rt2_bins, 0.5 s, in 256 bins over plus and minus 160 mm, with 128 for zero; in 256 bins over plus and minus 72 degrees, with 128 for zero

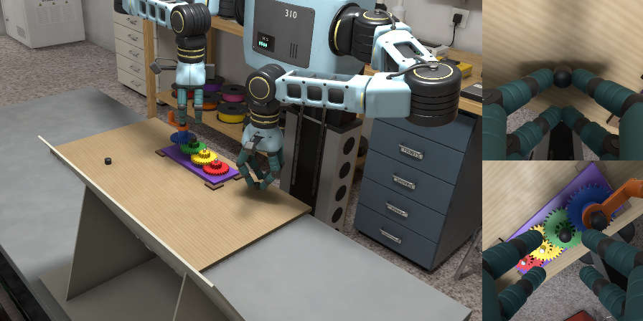R 371 -32 139, 0 0 -100, -65 -76 0, 31, tips 18 -24 131, 19 23 131, -19 23 131, -19 -23 131. L 347 182 55, 0 0 -100, 41 -91 0, 12, tips 19 14 131, 19 -14 131, -19 -7 131, -19 5 131. Base. Camera 1020 806 608, -61 -62 -49, -73 68 4

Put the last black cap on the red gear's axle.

0 192 82 109 128 128 128 183 128 128 128 128 128 128 128 128 128 128 128 128 129 50 144 128 128 128 255 128 128 128 128 128 128 128 128 128 128 128 128 128 128 128
